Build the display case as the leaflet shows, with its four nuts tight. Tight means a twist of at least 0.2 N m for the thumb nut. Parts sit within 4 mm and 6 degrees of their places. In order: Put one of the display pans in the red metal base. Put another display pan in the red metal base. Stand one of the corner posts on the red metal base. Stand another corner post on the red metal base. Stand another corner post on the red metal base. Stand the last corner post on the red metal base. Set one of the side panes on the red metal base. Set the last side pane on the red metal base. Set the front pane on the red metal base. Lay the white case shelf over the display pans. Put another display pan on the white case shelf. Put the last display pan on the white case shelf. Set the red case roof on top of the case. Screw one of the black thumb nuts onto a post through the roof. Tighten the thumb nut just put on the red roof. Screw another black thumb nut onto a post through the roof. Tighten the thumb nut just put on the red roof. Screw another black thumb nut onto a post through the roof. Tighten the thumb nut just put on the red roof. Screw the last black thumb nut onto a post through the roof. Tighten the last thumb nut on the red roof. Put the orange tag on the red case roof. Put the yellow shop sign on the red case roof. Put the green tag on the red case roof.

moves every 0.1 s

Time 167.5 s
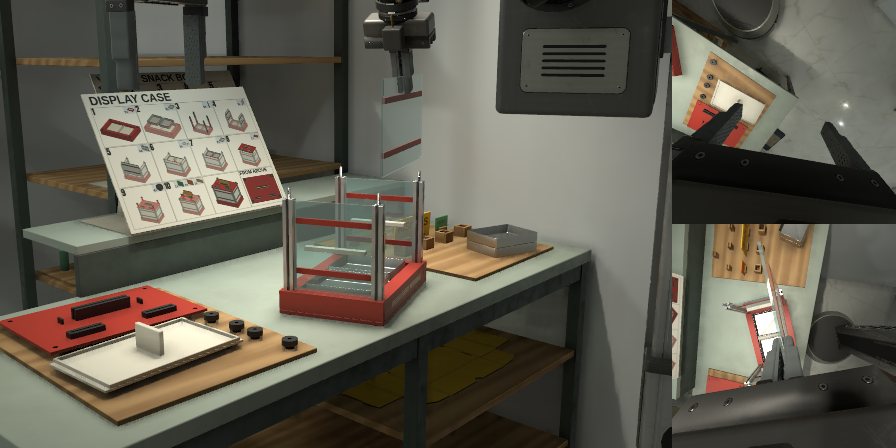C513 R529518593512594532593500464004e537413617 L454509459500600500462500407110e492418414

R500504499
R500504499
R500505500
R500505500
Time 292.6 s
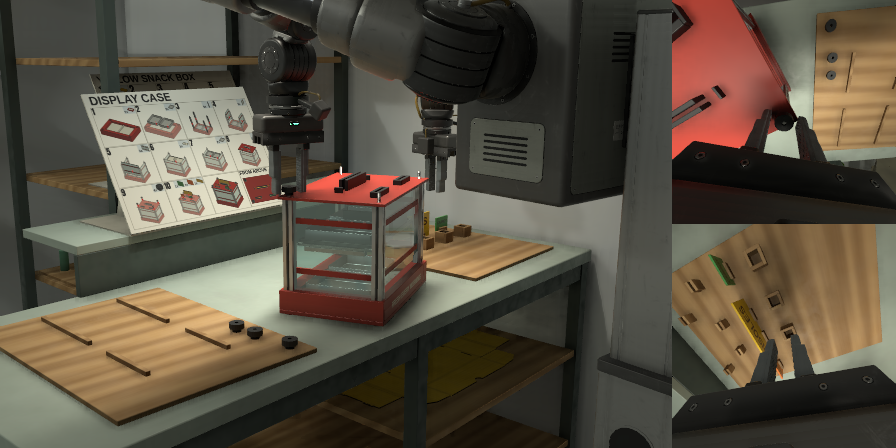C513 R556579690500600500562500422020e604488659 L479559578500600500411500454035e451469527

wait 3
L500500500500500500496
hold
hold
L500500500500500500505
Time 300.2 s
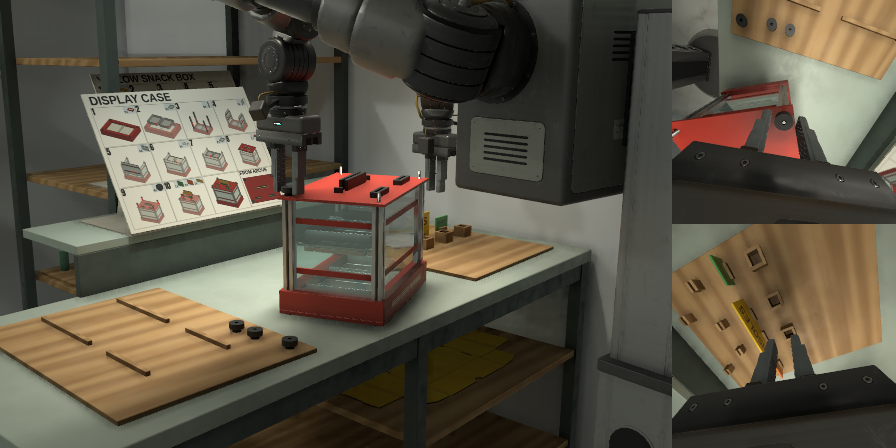C513 R556579690500600500562500422020e604488659 L479559577500600500426500568035e452469527

L500500500500442499500e502495500
L501499500500441500500e501496501
L502500499500443500500e499502501
L501501499500452500500e499505500
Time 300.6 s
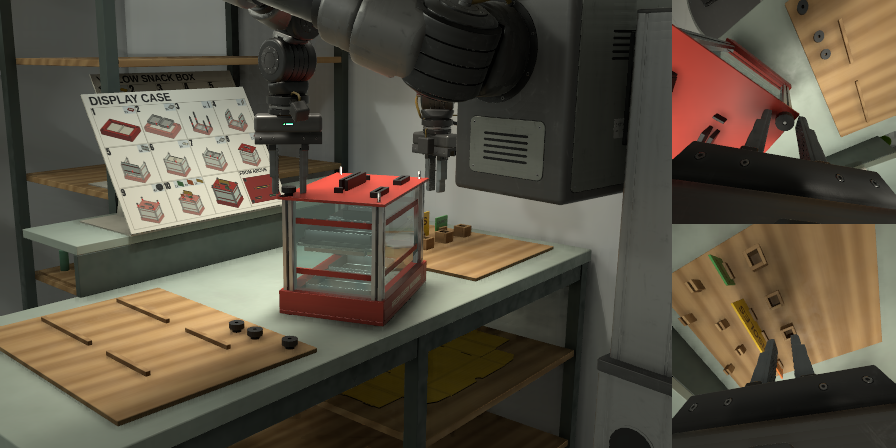C513 R556579690500600500562500422020e604488659 L479559577500600500401500486035e452468527

L499501500500465500500e499504500
L499500500500481500500
L500500500500492500500
hold
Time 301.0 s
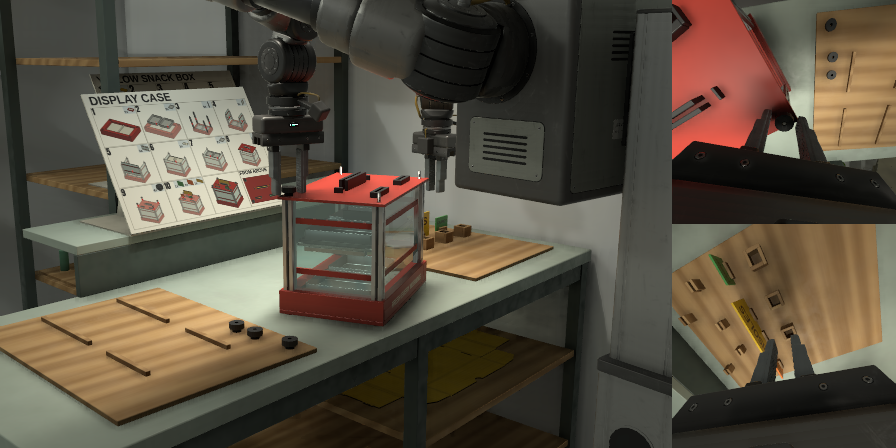C513 R555579690500600500562500422020e604488659 L479559577500600500411500454035e452469527

hold
hold
L500499500500500500496
hold
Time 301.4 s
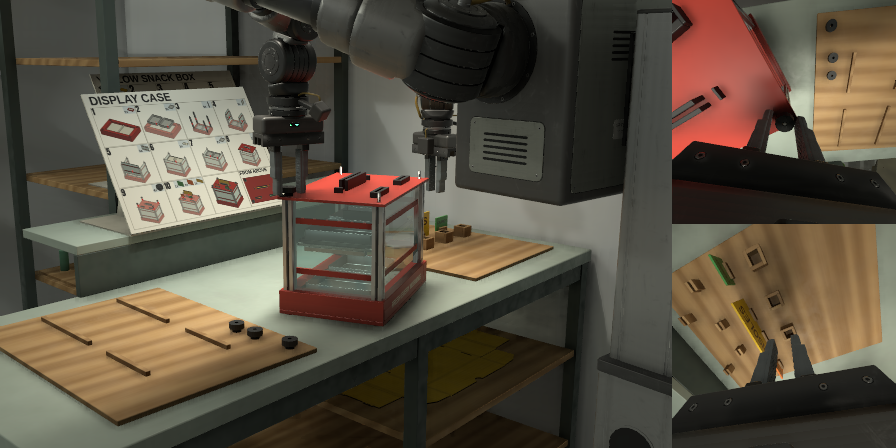C513 R556579690500600500562500422020e604488659 L479559578500600500411500454031e452469527

L500500500500500500496
L500500500
L500500500500500500496
hold
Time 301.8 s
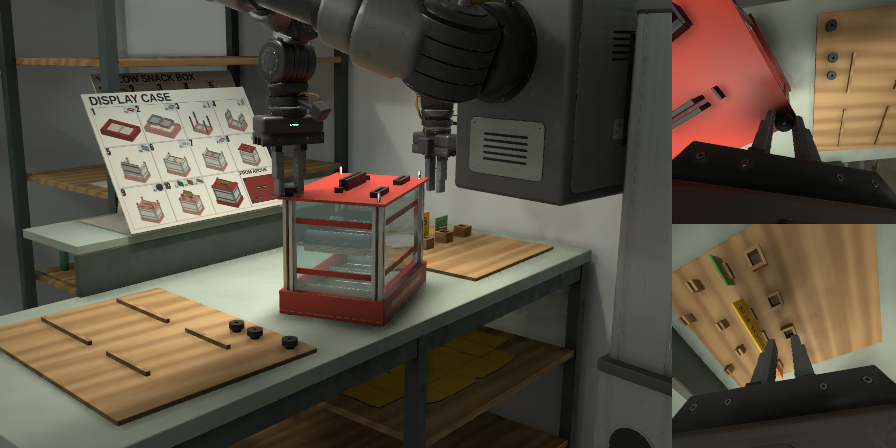C513 R555579690500600500562500422020e604488659 L479559578500600500411500454025e452469527

L500500500500500500496
hold
L500500500500505500496
L499500499500512500500
L499501499500519500500
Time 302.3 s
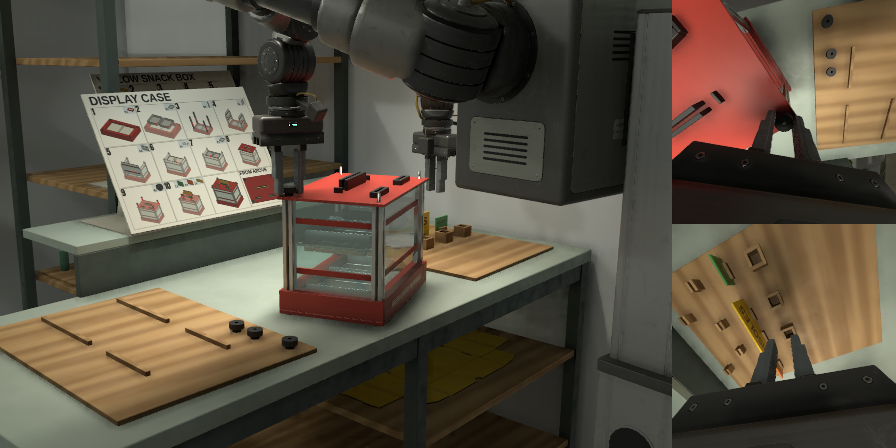C513 R556579690500600500562500422020e604488659 L479559577500600500407500463024e452469527

L499501499500523500500
L499501500500530500500
L499501500500540500500e503494500
L499501500500548500500
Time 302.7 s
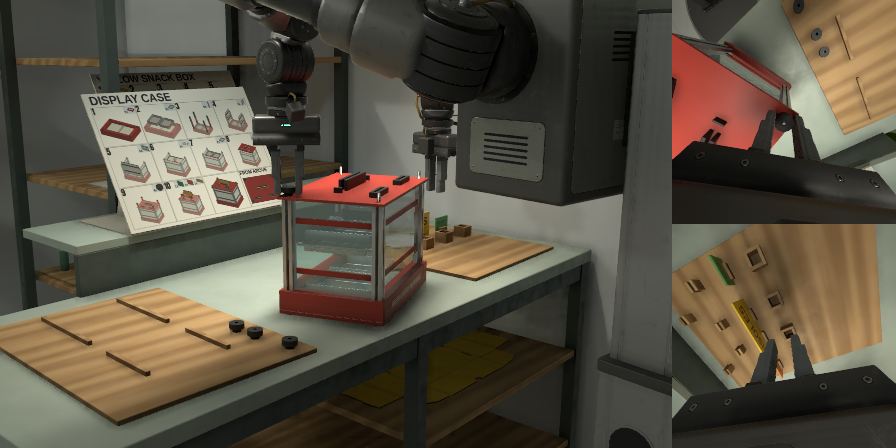C513 R556579690500600500562500422020e604488659 L479560577501600500400501509024e452468527

L499501500500551501500
L499500500500551501500
L498500499500552500500e502494500
L498500500500552500500e503493500
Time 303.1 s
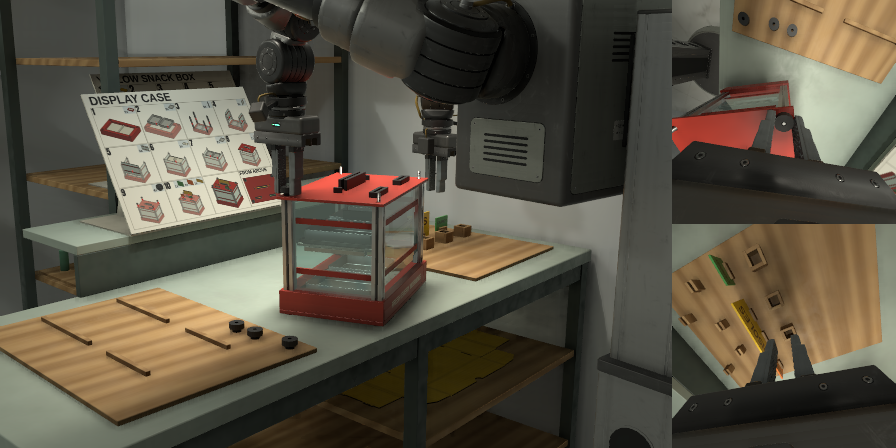C513 R556579690500600500562500422020e604488659 L478560577501600500430500572025e453466527

L499500500500551501500e503493501
L499500501500552501500e503494502
L499500501500553500500e503494502
L499499501500552500500e503494501
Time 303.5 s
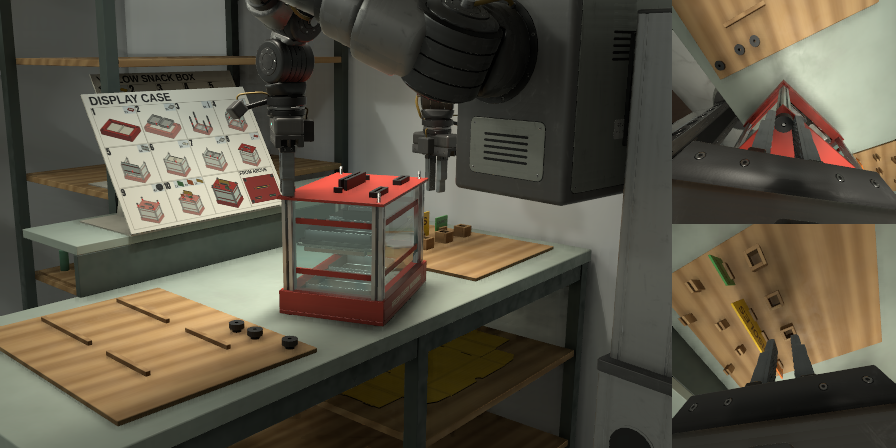C513 R556579690500600500562500422020e604488659 L478560577500600500493500600024e454464528

L500500502501551500500e503494501
L500500501501547500505
L500500501500538500500
L499500501500524500500
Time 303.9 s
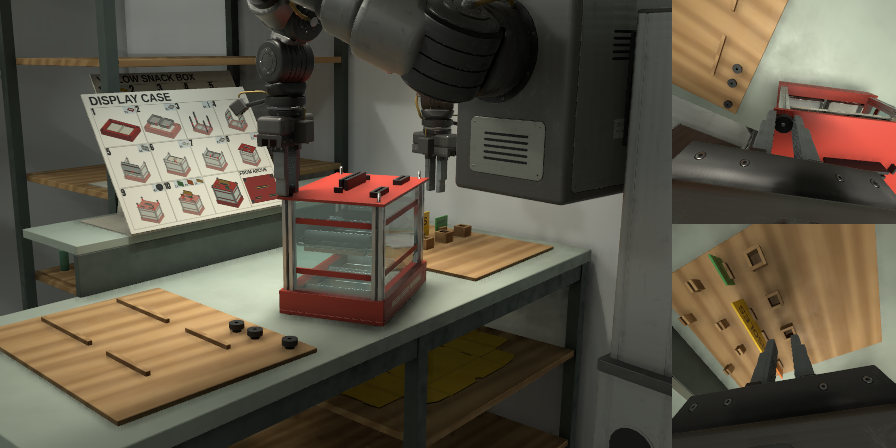C513 R556579690500600500562500422020e604488659 L478560578500600500549500587023e455462528

L499500500500511500500
hold
hold
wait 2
L500500500500511500500
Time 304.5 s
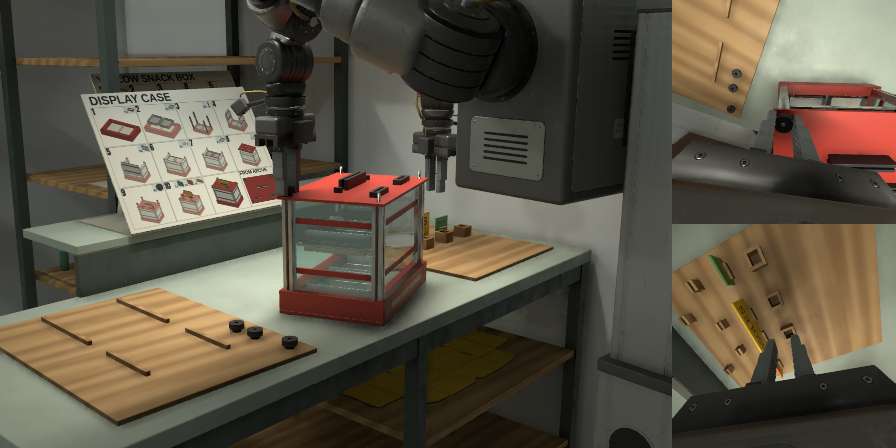C513 R556579690500600500562500422020e604488659 L478560578501600500554500584023e455462528

L500500500500524500500
L500500500500540500500e504494501
L500500500500550500500e505492501
L501500500500556501500e505492501
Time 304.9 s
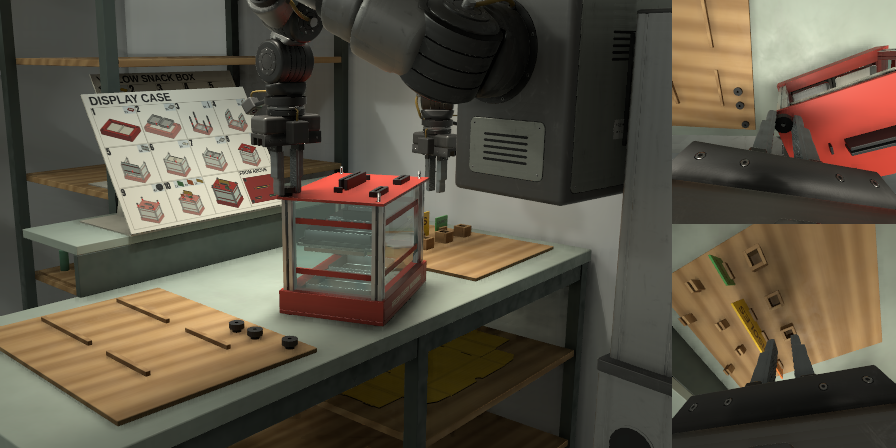C513 R556579690500600500562500422020e604488659 L478560578501600500586500550023e456460528

L500500500501557501500e503496501
L500500499500558500500e498503499
L500500498500556500505
L499500498500546500500
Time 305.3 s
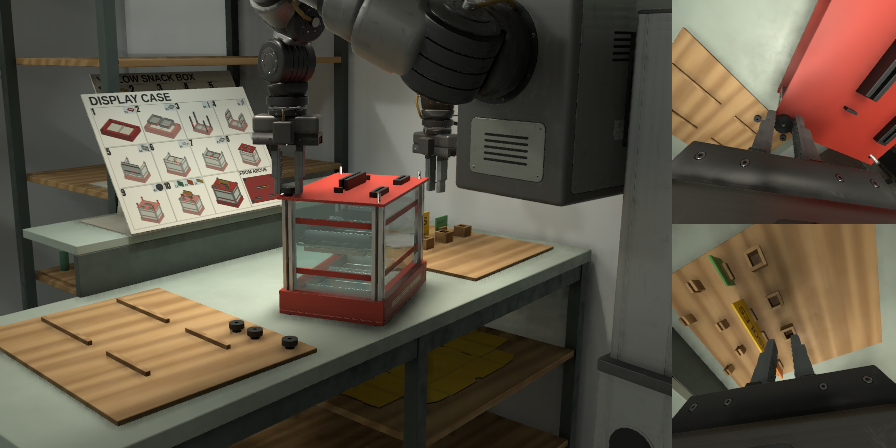C513 R556579690500600500562500422020e604488659 L479560578500600500597500475024e456460528

L499500500500535500500
L500500500500520500500
hold
hold
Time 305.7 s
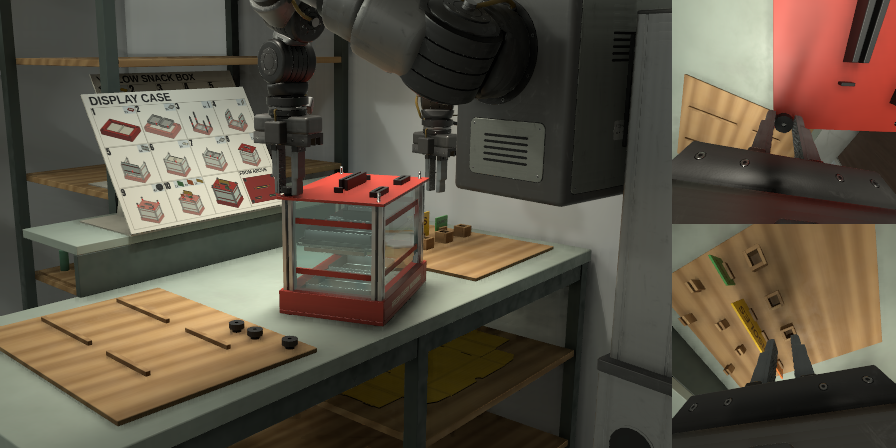C513 R556579690500600500562500422020e604488659 L479560578500600500584500446024e457459528

L499500500
hold
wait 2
L500500500500511500500
L500500500500524500500
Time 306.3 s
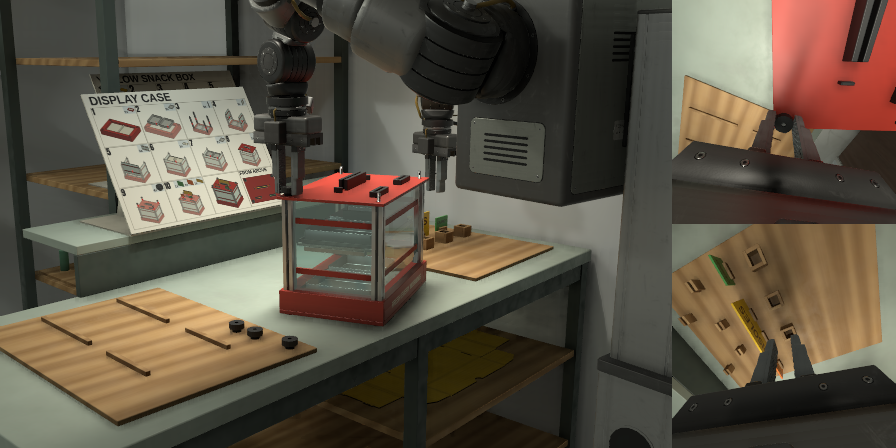C513 R556579690500600500562500422020e604488659 L479560578500600500582500443025e457459528

L500500500500539500500
L499500500500548500500e498503500
L499500500500554500500
L499500500500556500500
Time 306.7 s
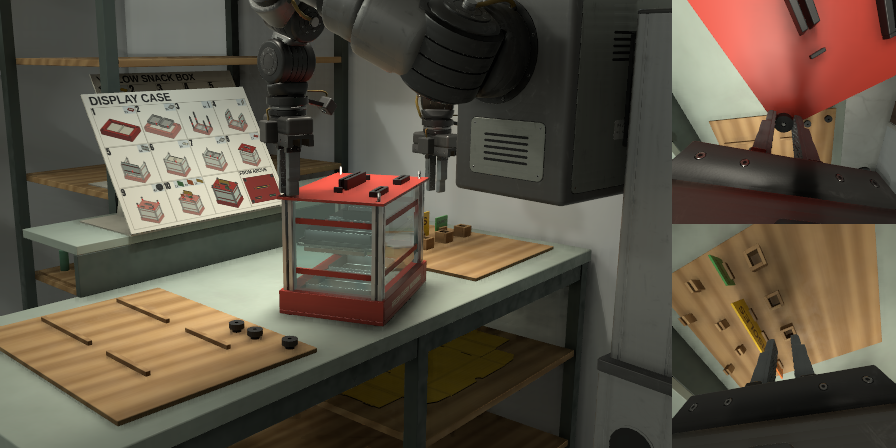C513 R556579690500600500562500422020e604488659 L479560578500600500534500406024e456460528

L500500500501556500500
L500500500501555500500
L500500500500547501500
L500500500500534501500
